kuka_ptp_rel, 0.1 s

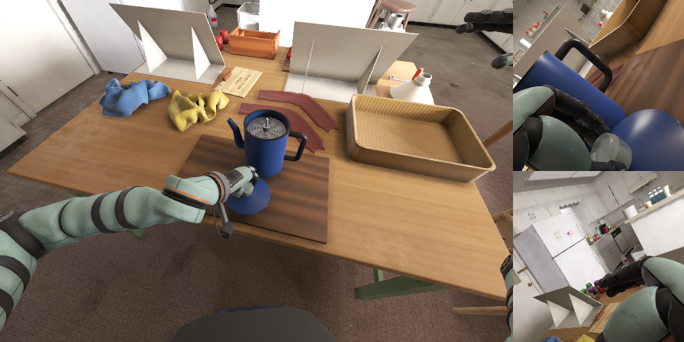R joints 31 54 44 121 -113 88 -134, 453 -326 1174, 27 94 -19, 96 -26 11, 81, tips 13 -10 103, 18 89 104, 3 90 105. L joints 62 42 -59 128 45 -77 72, 458 -17 842, 24 -18 -95, -68 67 -30, 25, tips 13 -20 104, 18 -58 105, 3 -58 105. Torso joints 164. Camera 196 -9 1268, 59 -7 -80, -9 -100 2

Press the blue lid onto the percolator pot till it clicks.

L: PTP_REL {A1 2.63, A2 0.46, A3 1.61, A4 1.42, A5 4.39, A6 -2.98, A7 1.70}
L: GRIP(10.2)
L: SET_thumb({thumb_x 0.0, thumb_y -2.9, thumb_z -1.0})
L: SET_index({index_x 0.0, index_y 1.0, index_z 0.0})
